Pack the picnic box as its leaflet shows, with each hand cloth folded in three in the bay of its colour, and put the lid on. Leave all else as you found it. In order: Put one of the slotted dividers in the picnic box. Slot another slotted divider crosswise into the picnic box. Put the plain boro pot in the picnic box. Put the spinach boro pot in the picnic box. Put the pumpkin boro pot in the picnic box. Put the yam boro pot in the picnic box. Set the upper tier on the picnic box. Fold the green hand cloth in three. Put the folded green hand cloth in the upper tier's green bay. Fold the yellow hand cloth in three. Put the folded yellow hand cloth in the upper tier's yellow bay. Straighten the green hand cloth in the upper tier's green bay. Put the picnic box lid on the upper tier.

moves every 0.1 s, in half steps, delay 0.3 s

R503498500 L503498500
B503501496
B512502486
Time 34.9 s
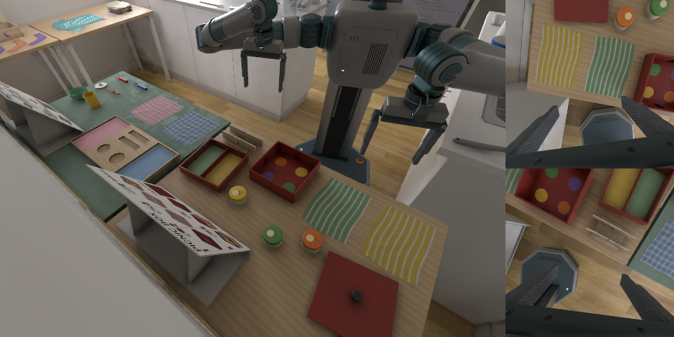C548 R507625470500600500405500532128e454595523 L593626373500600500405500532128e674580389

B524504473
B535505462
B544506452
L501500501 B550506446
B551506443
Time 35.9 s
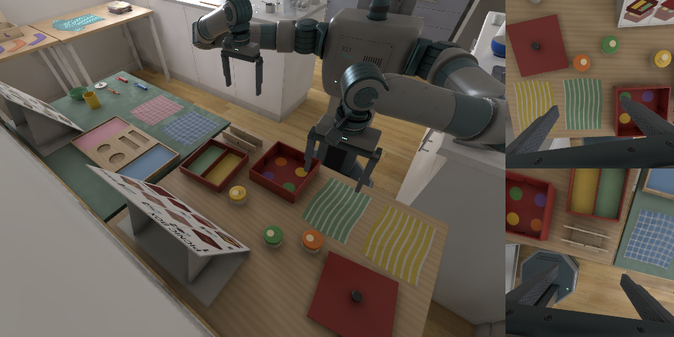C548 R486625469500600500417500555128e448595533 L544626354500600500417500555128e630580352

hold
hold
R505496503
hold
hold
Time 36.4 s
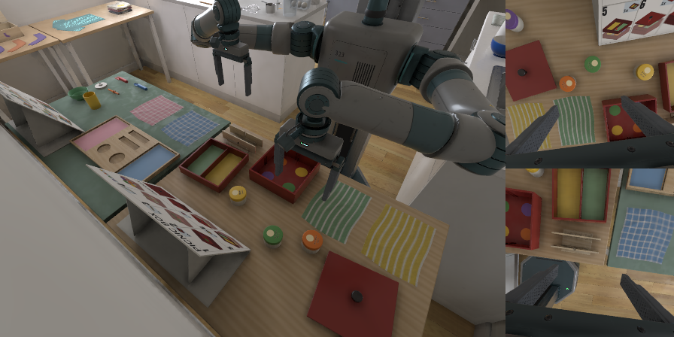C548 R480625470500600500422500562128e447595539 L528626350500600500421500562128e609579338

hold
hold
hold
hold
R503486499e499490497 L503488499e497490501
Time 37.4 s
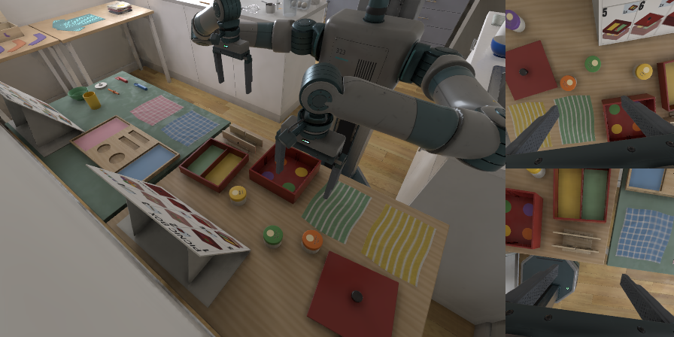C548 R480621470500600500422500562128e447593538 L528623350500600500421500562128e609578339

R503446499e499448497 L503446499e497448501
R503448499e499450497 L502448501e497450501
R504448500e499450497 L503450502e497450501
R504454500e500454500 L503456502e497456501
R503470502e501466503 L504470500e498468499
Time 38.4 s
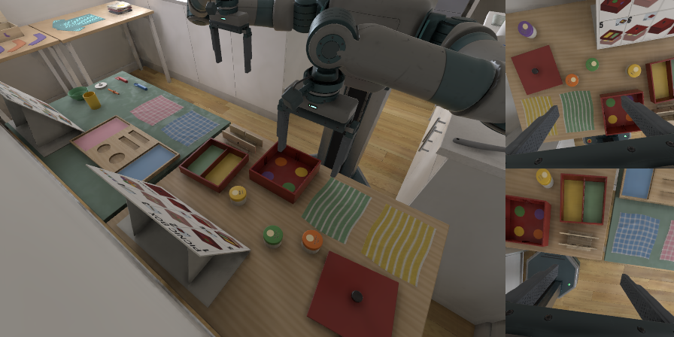C548 R480602471500600500422500562128e447573538 L528603351500600500421500562128e609557339

hold
E510505
E535517
E563531
E579539
E572535
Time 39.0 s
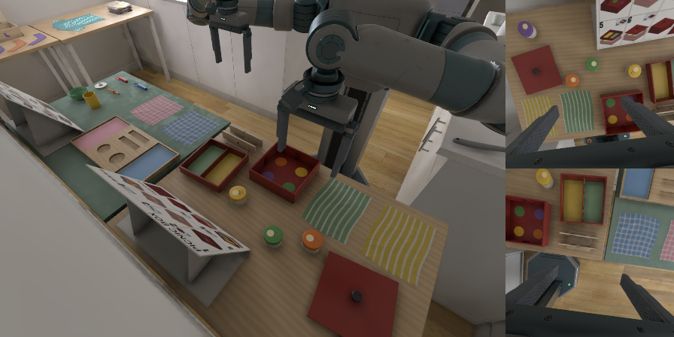C548 R480602471500600500422500562128e447573538 L528603351500600500421500562128e609557339

hold
hold
hold
hold
hold
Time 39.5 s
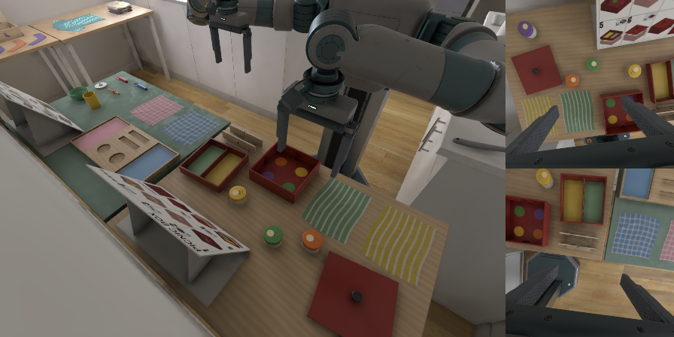C548 R480602471500600500422500562128e447573538 L528603351500600500421500562128e609557339

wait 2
R504502499500504500497
R506510498500512500490e500496503
R508524494500522500500e503492510 Le498500501
R508536491500530500492e503492513
R510548490500538500500
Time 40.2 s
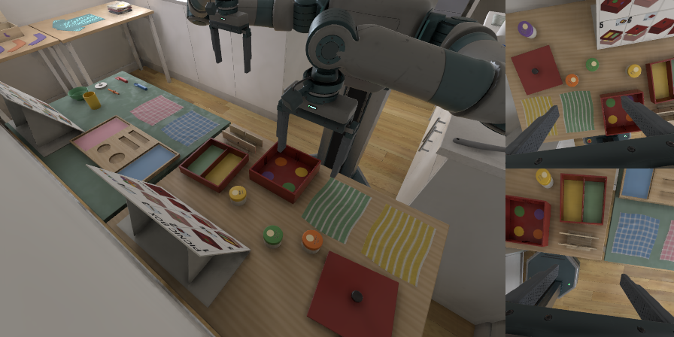C548 R480602471500600500422500563125e447573538 L528603351500600500421500562128e609557339

R511552489500540500492
R511554489498542501500
R509554488498542501491
R507552487498542501500
R507550487500542500492
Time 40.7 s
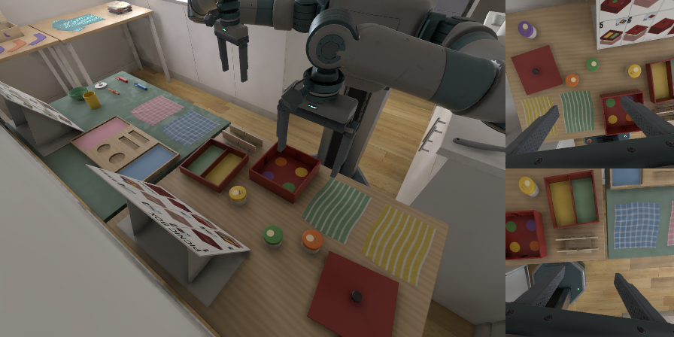C548 R481611469500600501439500579102e447573540 L528603351500600500421500562128e609557339

R507550487500542500500
R509550485500542500492
R510552487498542501500e499516493
R511550489498542501492
R510550490498542501500
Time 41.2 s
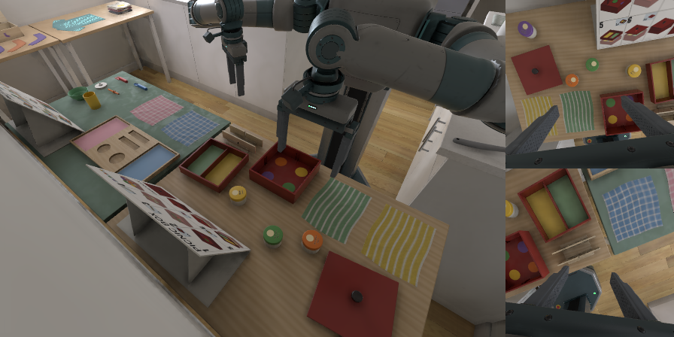C548 R482623466500600501467500595085e447577539 L528603351500600500421500562128e609557339

R510550487500542500492
R512550486500540500500
R513550484500540500492
R514550486498542501500
R514552489498542501491
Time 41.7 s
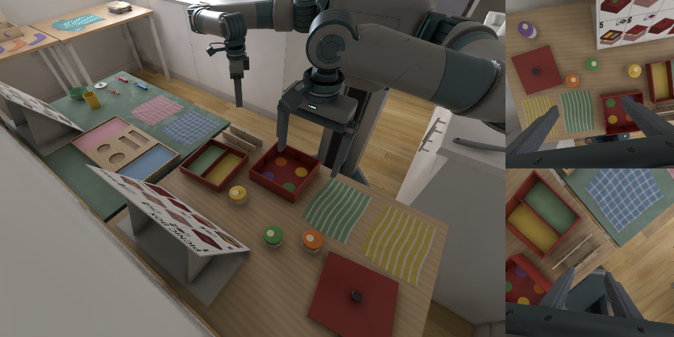C548 R484635463500600500500500600061e447582538 L528603351500600500421500562128e609557339

R514552489498542501500
R511550489500542500493
R511548489500542500500
R510548490500540500495
R508542491498534501500
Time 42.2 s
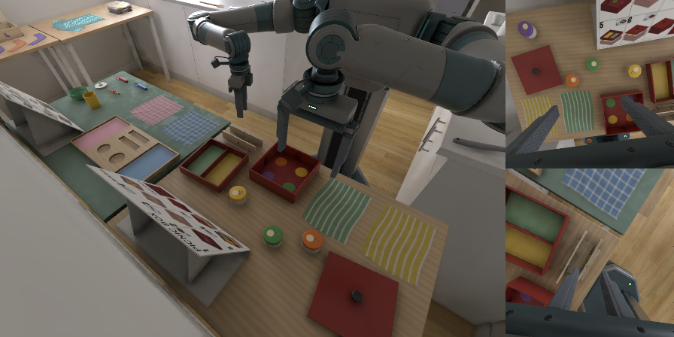C548 R486647460500600500531500595044e447588534 L528603351500600500421500562128e609557339

R508534494498528501500
R506522495498520501500e501508494
R506516498500514500500
hold
R503502500500502500503
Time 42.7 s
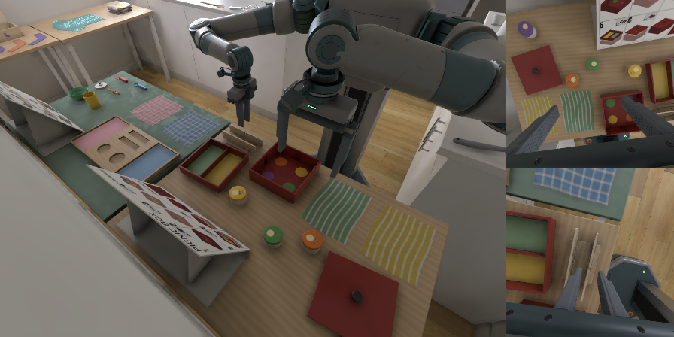C548 R488657458500600500557500582032e448594532 L528603351500600500421500562128e609557339

hold
hold
hold
R503498500500500500503
R503498500500500500495
hold
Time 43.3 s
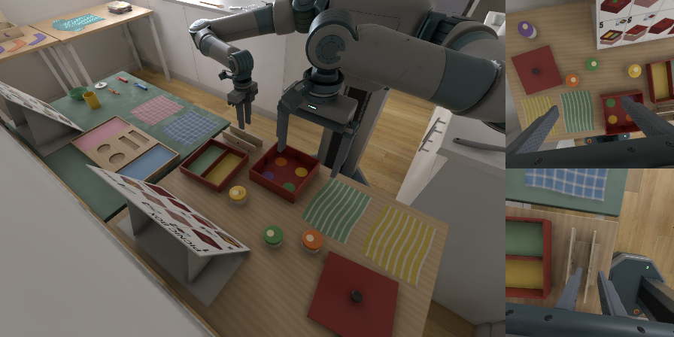C548 R488660457500600500562500578032e448595532 L528603351500600500421500562128e609556339

hold
hold
hold
R503496500
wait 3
R503504500498500501503
R503512500498500501497
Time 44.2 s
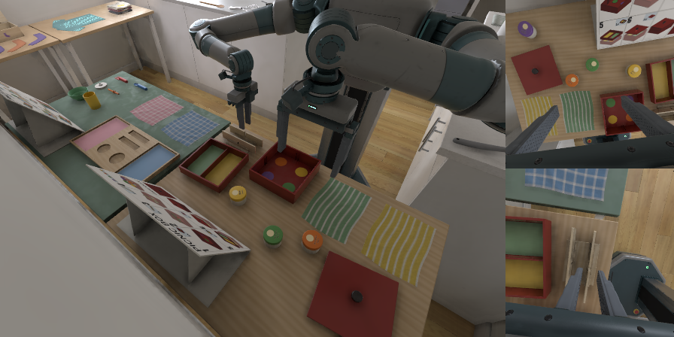C548 R488660457500600500562500578030e448595532 L528603351500600500421500562128e609556339

R504528502
R503540500
R503546500
R502546499500500500497
R502540499
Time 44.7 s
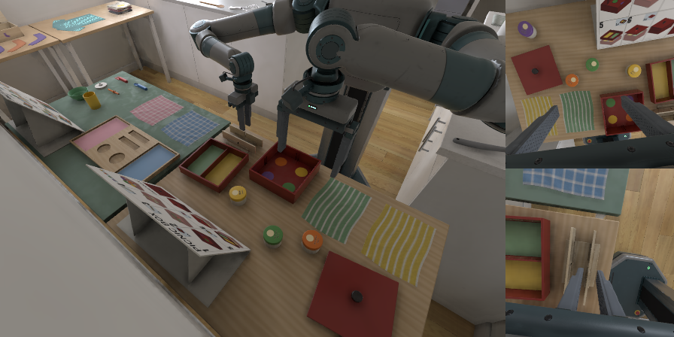C548 R488663457500600500562500578027e448596532 L528603351500600500421500562128e609556339

R503532498
R502522499
R502514499
hold
hold
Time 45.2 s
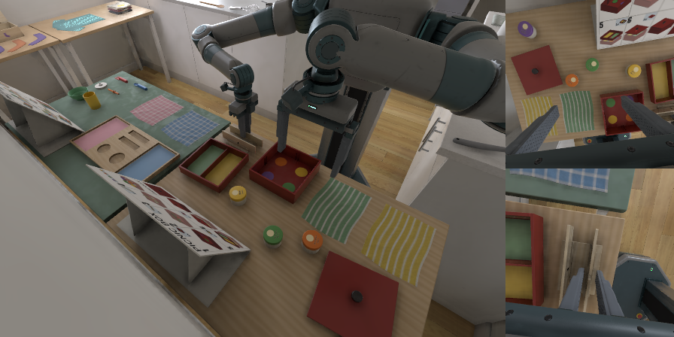C548 R488672457500600500562500578024e449600532 L528603351500600500421500562128e609556339

R503498500
hold
hold
R503498500500500500493
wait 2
R503498500500500500493
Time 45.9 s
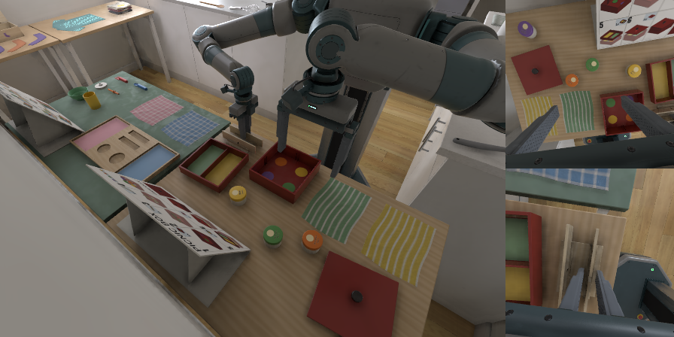C548 R488674457500600500562500578024e450601532 L528603351500600500421500562128e609556339

hold
R503498500500500500497
hold
R500498500500500500497
hold
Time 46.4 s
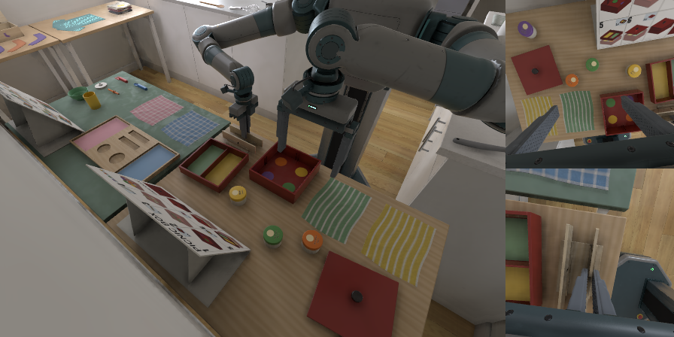C548 R488674457500600500562500578004e450601532 L528603351500600500421500562128e609556339

hold
R503498500498500501504
hold
hold
hold
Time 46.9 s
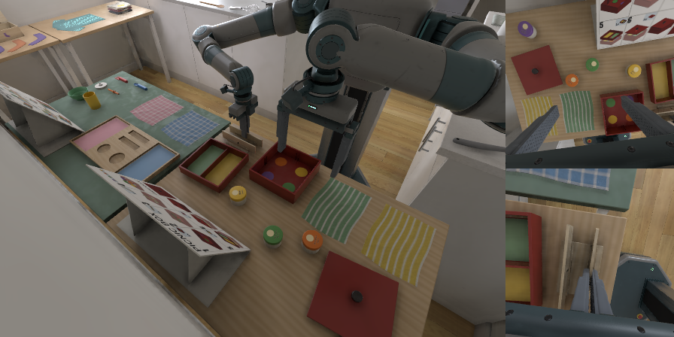C548 R488674457500600500562500578004e450601533 L528603351500600500421500562128e609556339

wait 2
R503490500
R503480500
R504462502
R502448503
R503438500
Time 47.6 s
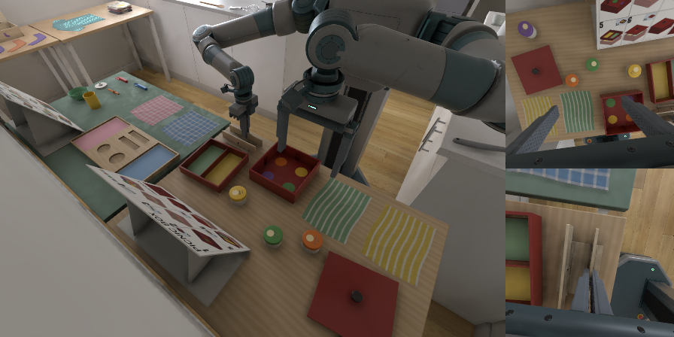C548 R488673457500600499562501578004e450601533 L528603351500600500421500562128e609556339

R503434495
R512436486
R520440474
R534454456503500500500e489496417
R546470436
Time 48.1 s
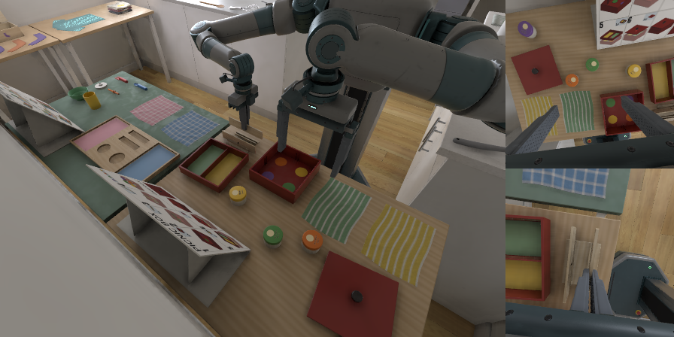C548 R488661457500600499562501578004e448597532 L528603351500600500421500562128e609556339

R555488424
R559498420
R559502420
R561502422
R562500421e520508383
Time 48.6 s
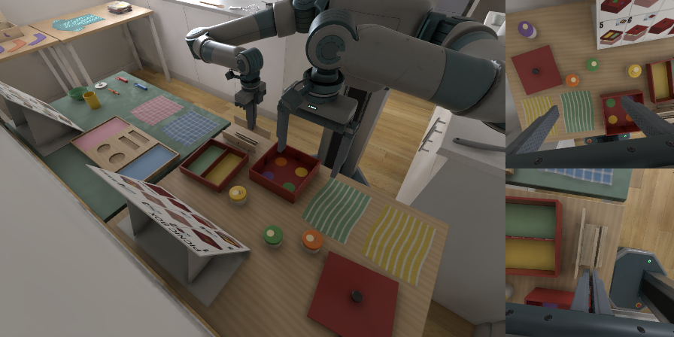C548 R497654444500600501562500578004e447597514 L528603350500600500421500562128e609557339

R564498419e521486381
R564498417
R563496415500498500500
R561498416e541500397
R561498419
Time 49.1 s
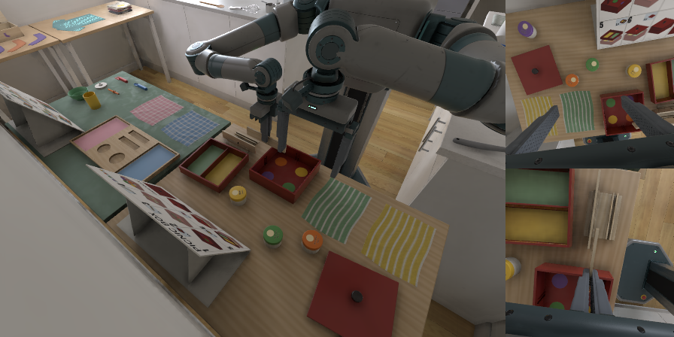C548 R510655426500600501562500578004e450600488 L528603350500600500421500562128e609557339

R559500426
R555504434
R537512456
R519520475
R505520493
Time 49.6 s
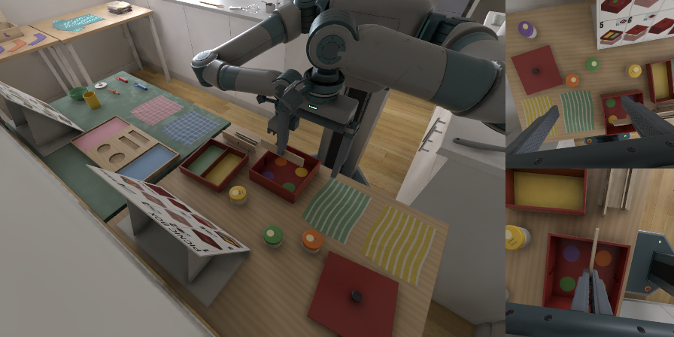C548 R523655408500600501561499579004e459599464 L528603350500600500421500562128e609557339

R501514502
R501508502
R501502502
hold
hold
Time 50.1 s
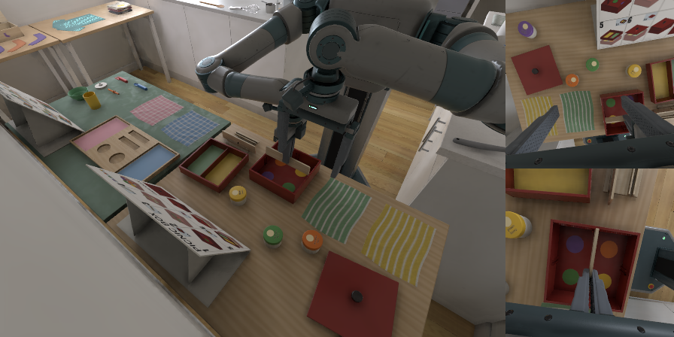C548 R526659404500600501562500579004e463602458 L528603350500600500421500562128e609557339

hold
hold
hold
R500500503
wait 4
R498500501
R497502502499500498500
R497506502
R498508501
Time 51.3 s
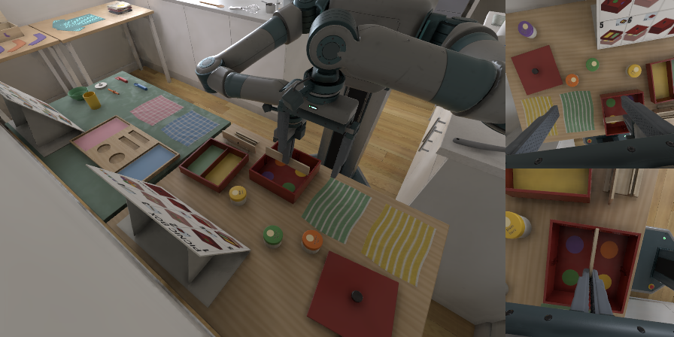C548 R526659404500600501561500579004e463602459 L528603350500600500421500562128e609557339

R498510501
R500510500
R501510502
R500512503
R500512503
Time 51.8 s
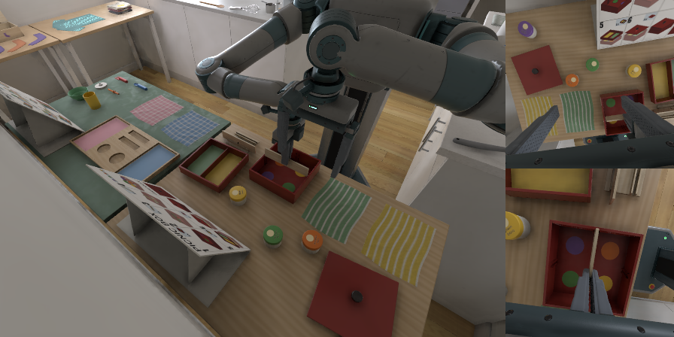C548 R525661404500600500561499579004e463603460 L528603350500600500421500562128e609557339

R498512501
R498514501
R498514501
R500514503
R498516501
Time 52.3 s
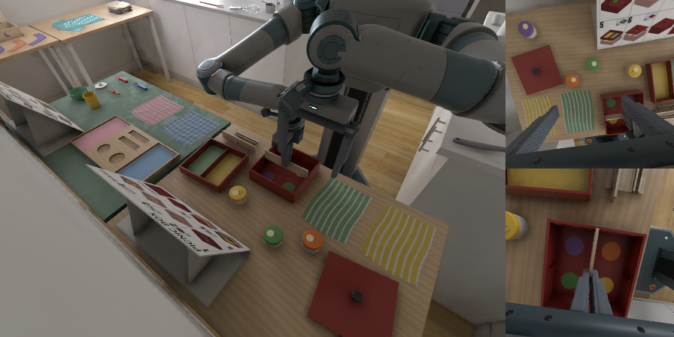C548 R525664404501600500561499579004e463605460 L528603350500600500421500562128e609557339

R500514503
R500512503
R500510503
R500510503
R500512503
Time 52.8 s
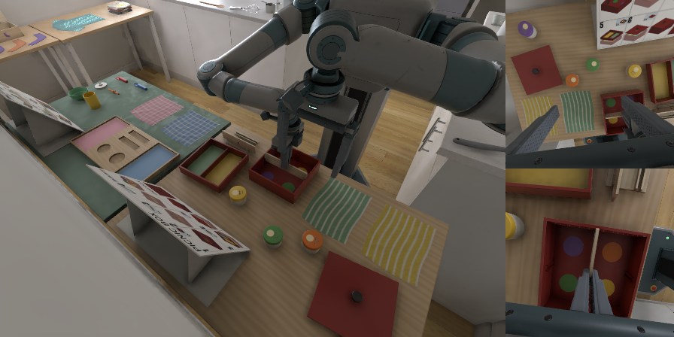C548 R525667404501600500562499579004e463607461 L528603350500600500421500562128e609557339

R501514502
R501512502
R500512503
R500510503
R500510503
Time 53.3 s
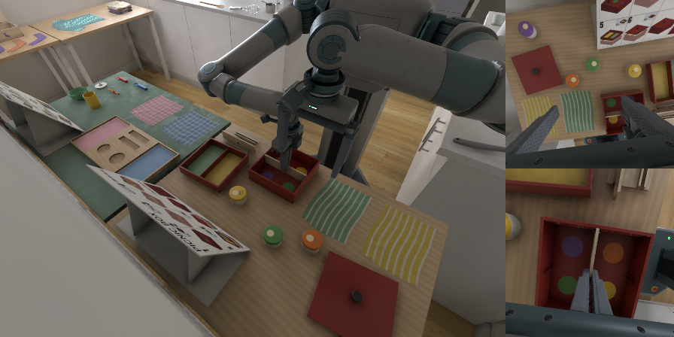C548 R525670404500600500562499579004e464608462 L528603350500600500421500562128e609557339

R501510502
R503508500
hold
hold
hold
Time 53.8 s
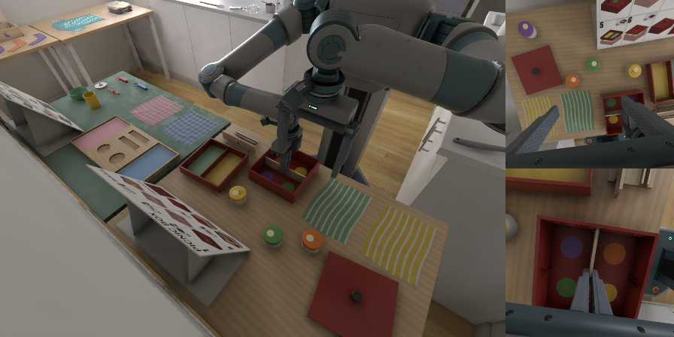C548 R525673404500600500562500579004e464610462 L528603350500600500421500562128e609557339

R501500502
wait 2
R500502503
R500504503
R501506502
hold
R501498502500500500500
hold
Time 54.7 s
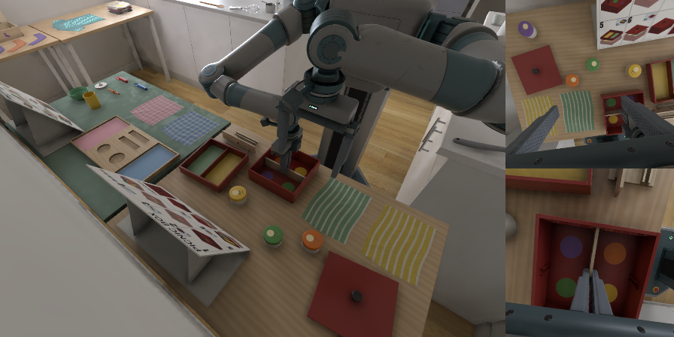C548 R525673404501600500562500579004e464610463 L528603350500600500421500562128e609557339

hold
hold
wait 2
R500498500500500500522
hold
hold
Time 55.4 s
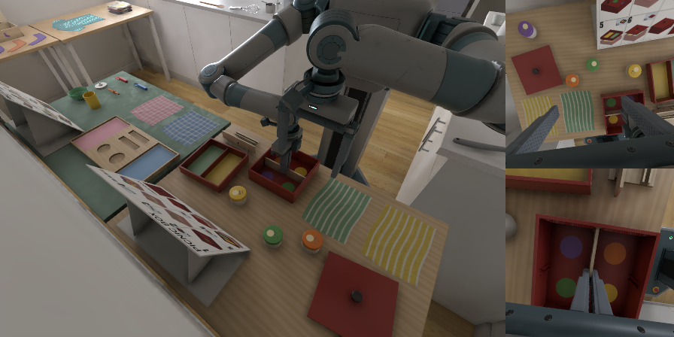C548 R525673404501600500562500579004e464610463 L528603350500600500421500562128e609557339

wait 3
R501490502
R501480502
R501460502
R500444503
R493432511
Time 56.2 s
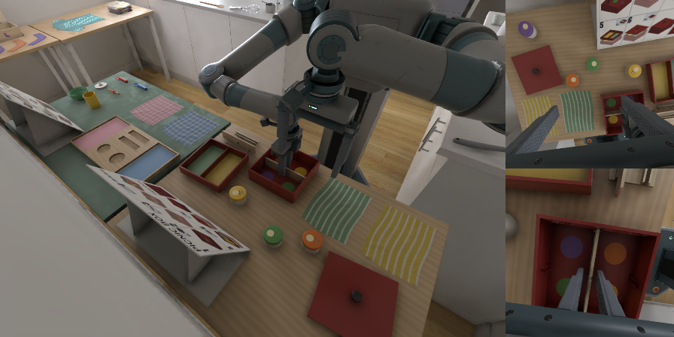C548 R525673404501600500562499579026e464610463 L528603350500600500421500562128e609557339

R483430521
R464446541
R445464556
R432484569
R429494571
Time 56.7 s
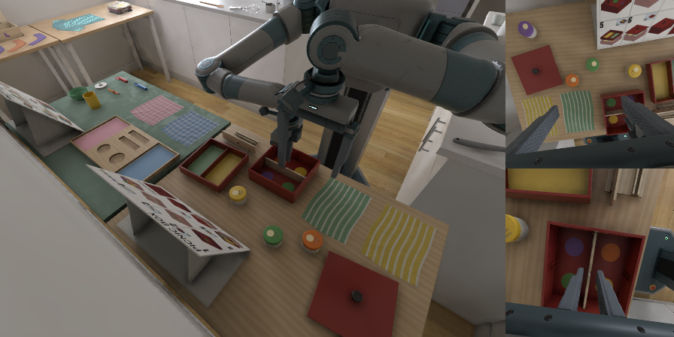C548 R524662405501600500562500579026e462603462 L528603350500600500421500562128e609557339

R430500573503502500500
R430498573
R430498573
R428500574501500502500
R429502571
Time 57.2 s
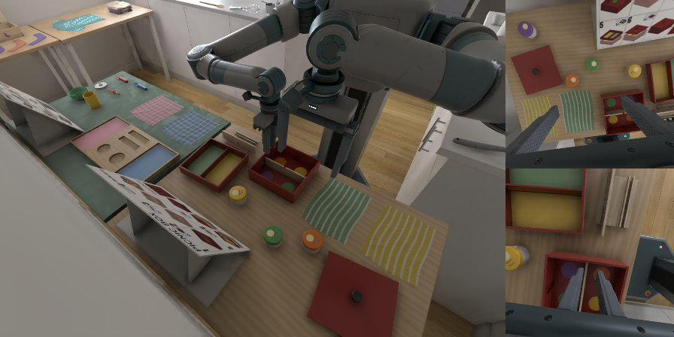C548 R510657419501600500562500579026e452599481 L528603351500600500421500562128e609557339

R429502568
R428498567
R425494567
R426498568e496470602
R432506566
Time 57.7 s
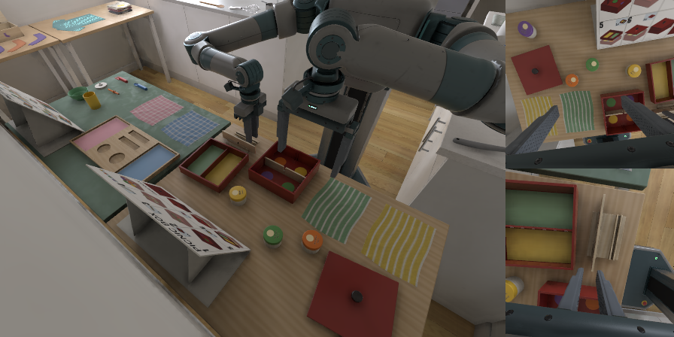C548 R494658435500600500562499578026e447596505 L528603351500600500421500562128e609557339

R448522551
R466534534501500502500
R482544516
R492546506
R500546503
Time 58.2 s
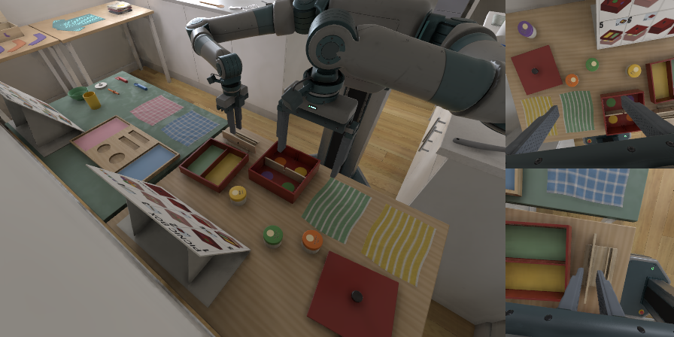C548 R478659449501600500562499578026e446591528 L528603351500600500421500562128e609557339

R503542500
R506534501
R504524502
R504516502
R503510500
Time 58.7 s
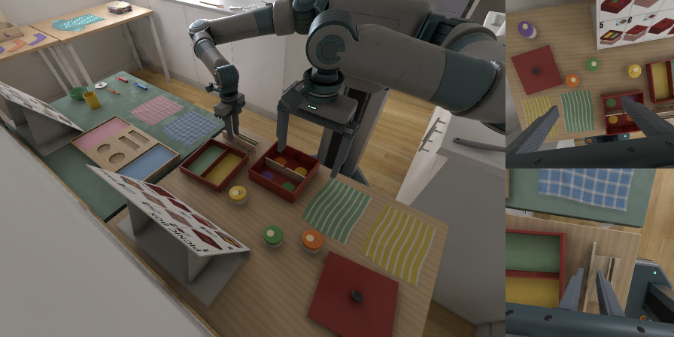C548 R475669451500600501562499578026e447595530 L528603350500600500421500562128e609557339

hold
hold
hold
hold
hold
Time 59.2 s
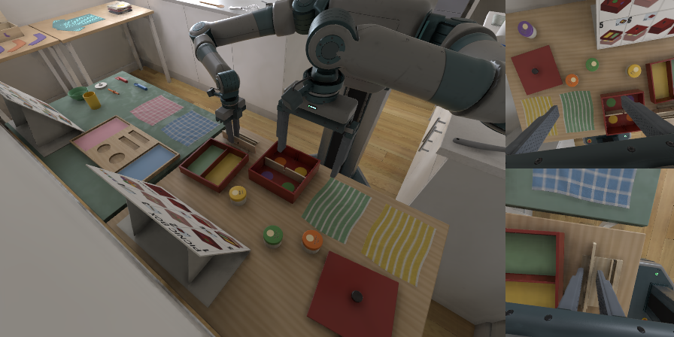C548 R476673451500600501562499578026e448597530 L528603351500600500421500562128e609557339

hold
R504498499
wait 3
R503498500500500500492
hold
R501498502500500500492
hold
R500498500500500500496
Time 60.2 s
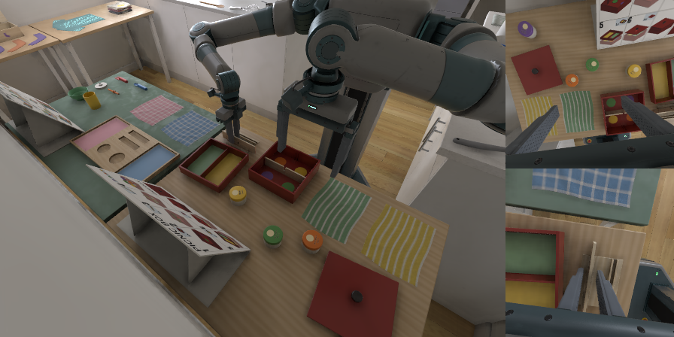C548 R476674451500600501562499578018e448597530 L528603351500600500421500562128e609557339

hold
R503498500500500500497
hold
hold
hold
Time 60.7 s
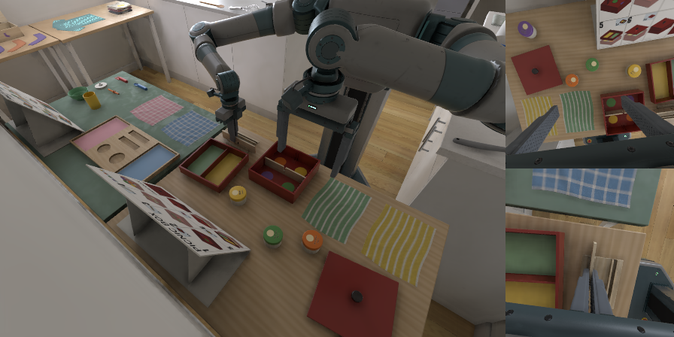C548 R476674451500600501562499578004e448597530 L528603351500600500421500562128e609557339

R503490500
R503482500
R503466500
R503454498
R508446494498498501500
R517442489500496500500
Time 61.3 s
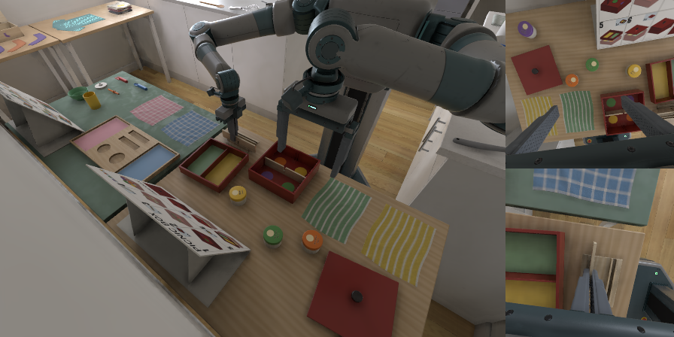C548 R476672451500600501562499579004e448596530 L528603351500600500421500562128e609557339

R524442479500488500500
R529442469500478500500
R536450462500470500500e492486438
R540460461501468502500
R542474459501466502500
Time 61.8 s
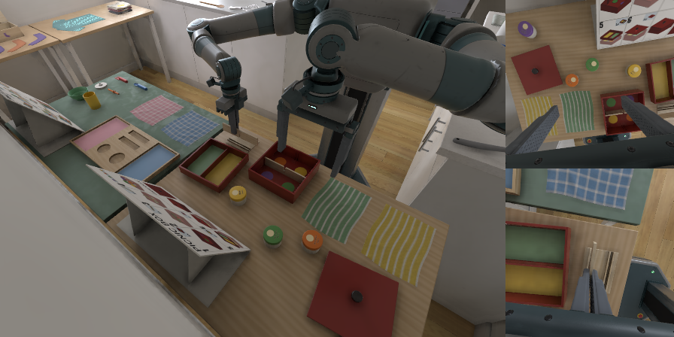C548 R478660448500600500558500581004e447593528 L528603351500600500421500562128e609557339

R540486461500462500500
R540492461500460497500
R539496459500460497500
R541498458500462500500
R542500457498462501500
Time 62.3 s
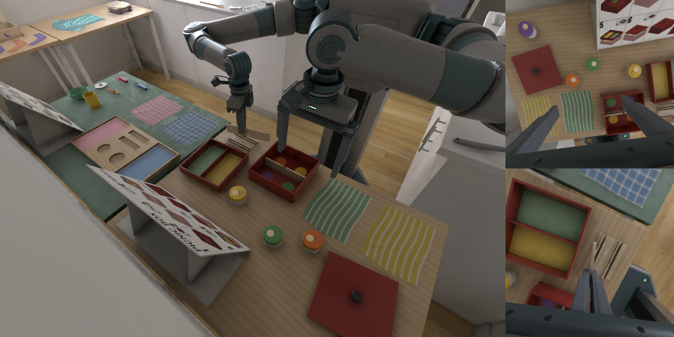C548 R486654439499600501535499594004e445591514 L528603350500600500421500562128e609557339

R544500455498460501500
R542500457500460500500
R541500455500460500500
R541498455500460500500
R542498457500460500500
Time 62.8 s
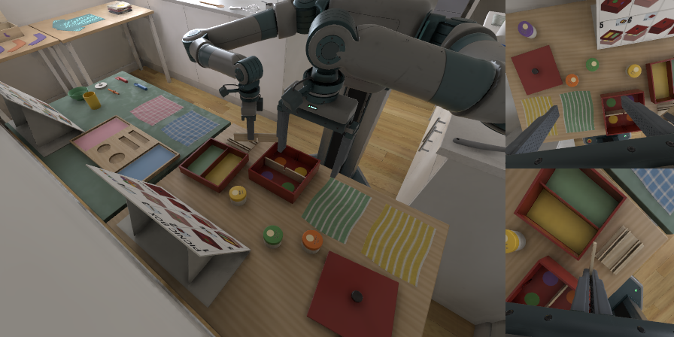C548 R495654430500600501505499600004e446593500 L528603350500600500421500562128e609557339

R541498458500462500500
R541498455499462498500
R540498453499462498500e520496438
R541498452499460498500
R540500453498460501500
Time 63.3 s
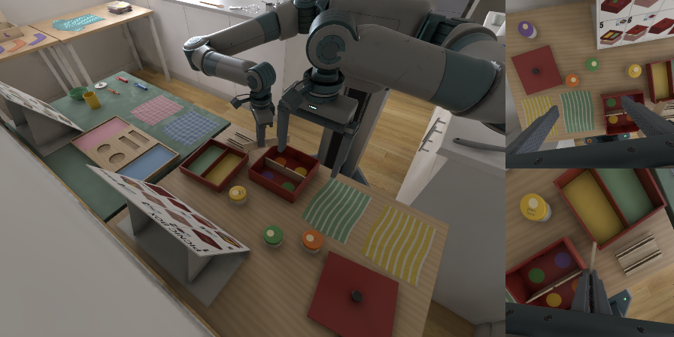C548 R504654420499600501475499597004e450594485 L528603350500600500421500562128e609557339

R538500455498460501500
R537500456498460501500
R536498459500460500500
R539498462500460500500
R537500463499460498500
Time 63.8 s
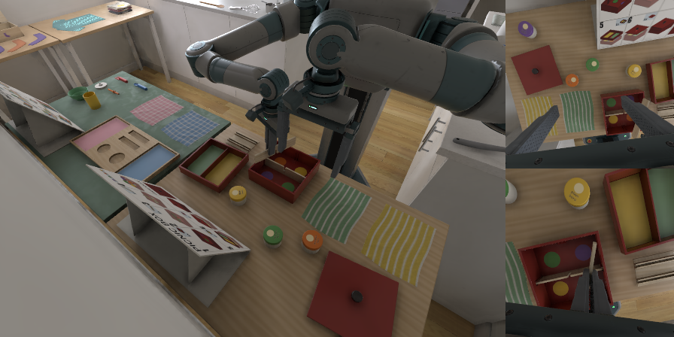C548 R512654409499600501446499584004e454594471 L528603350500600500421500562128e609557339

R535502467499464498500
R527510476499474498500
R517514486
R509516495
R503514500
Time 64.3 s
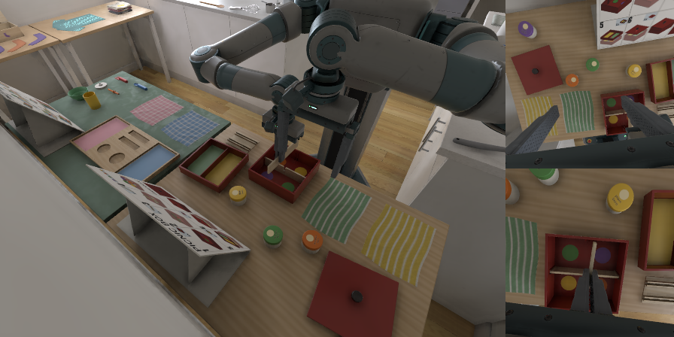C548 R520655401500600501424499565004e460593460 L528603350500600500421500562128e609557339

R500512503
R500508503
R501504502
hold
hold
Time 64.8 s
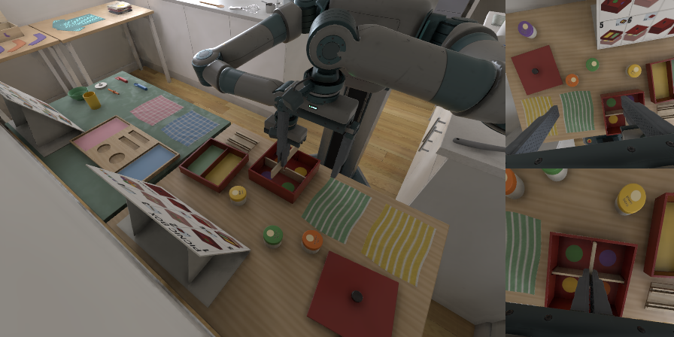C548 R521658399500600500422500562004e461595459 L528603350500600500421500562128e609557339

hold
hold
hold
R500498503
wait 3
R501500502501498502500
hold
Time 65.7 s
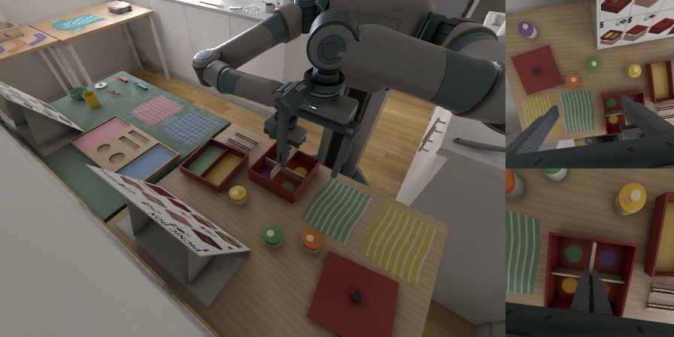C548 R521659399500600500422500562004e461596459 L528603350500600500421500562128e609557339

R503502500
R500504500
R500506500
R501510502
R501510502
R501512502
